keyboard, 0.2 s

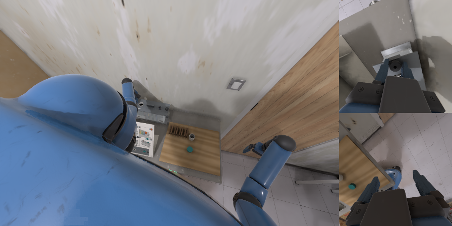R 516 720 181, 0 100 0, 79 0 -62, 94. L -315 782 662, -1 100 0, 69 0 72, 37. Base. Head 38 55. Camera 936, 0 82 57, 100 0 0

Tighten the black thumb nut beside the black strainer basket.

L> x4
